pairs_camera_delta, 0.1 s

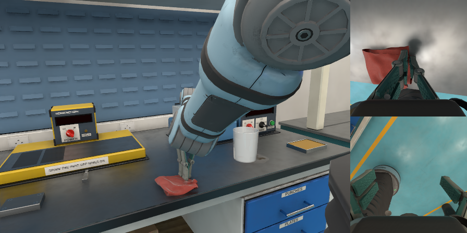R 840 56 432, 4 98 21, 93 4 -37, 120. L 33 175 698, -7 98 17, 90 -1 45, 3. Camera 339, -4 -98 -21

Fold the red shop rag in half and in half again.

R: position x=+0 y=+0 z=+1 rotation rx=+0.0 ry=+0.0 rz=-0.1 | L: position x=-2 y=+2 z=-1 rotation rx=+3.8 ry=+1.6 rz=-8.2 grip=+3
